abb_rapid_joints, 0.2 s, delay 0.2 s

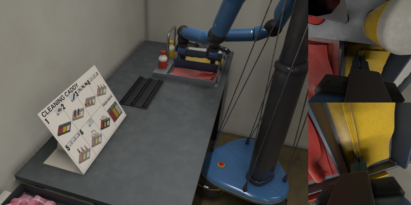R joints -46 10 73 -12 -84 6, 396 45 852, 13 -16 -98, 64 -74 21, 5. L joints -1 15 67 9 -74 40, 546 174 853, 13 -15 -98, 64 -74 20, 7. Torso joints 831. Base. Camera -888 1228 1708, 72 -42 -56, -50 -87 0
T_ROB_R: MoveAbsJ [-45.8,10.1,73.1,-11.9,-84.5,6.2], vmax, fine, tool0;
T_ROB_R: g_MoveTo 5.4;
T_ROB_L: MoveAbsJ [-1.1,14.5,67.3,8.6,-74.1,40.5], vmax, fine, tool0;
T_ROB_L: g_MoveTo 7.5;
Set_torso [831.3];
Set_base [0.0,0.0,0.0];

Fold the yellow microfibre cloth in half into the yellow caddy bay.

T_ROB_R: MoveAbsJ [-44.0,9.7,74.5,-7.7,-84.7,3.8], vmax, fine, tool0;
T_ROB_R: g_MoveTo 4.5;
T_ROB_L: MoveAbsJ [-2.4,15.9,66.3,5.3,-76.9,42.5], vmax, fine, tool0;
T_ROB_L: g_MoveTo 6.5;
Set_base [0.1,-0.1,0.0];
